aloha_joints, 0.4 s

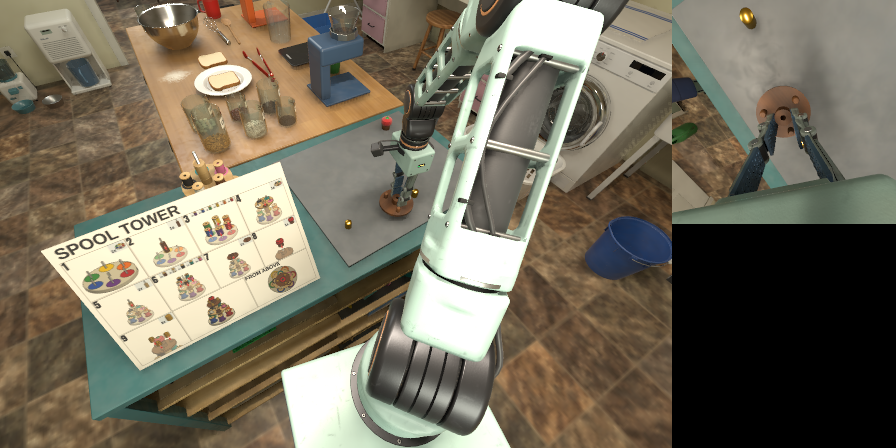R joints 39 39 15 106 -16 37 -108, 462 -217 63, 0 0 -100, 100 6 0, 26. Torso joints 430. Base. Head -18 54. Camera -11 113 696, 56 -18 -81, -30 -95 0
[0.679, 0.684, 0.269, 1.847, -0.273, 0.646, -1.881, 0.18, 0.430, 0.000, 0.000, 0.000, -0.306, 0.949]

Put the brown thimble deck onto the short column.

[0.669, 0.630, 0.286, 1.837, -0.251, 0.714, -1.861, 0.15, 0.430, 0.000, 0.000, 0.000, -0.306, 0.948]
